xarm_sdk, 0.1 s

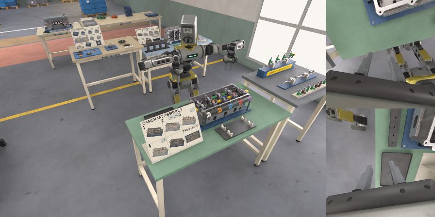R 327 -267 264, 0 0 -100, 94 35 0, 40. L 328 265 259, 0 -1 -100, -39 -92 1, 40. Base. Camera 1554 -848 1042, -73 27 -62, 37 93 -3
right.set_servo_cartesian([327.2, -266.9, 263.6, -179.9, 0.2, 110.7])
right.set_gripper_position(308)
left.set_servo_cartesian([327.7, 264.9, 258.6, 179.7, -0.1, -23.3])
left.set_gripper_position(308)
base.move(0.0, 0.0, 0.0)

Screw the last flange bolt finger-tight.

finish()
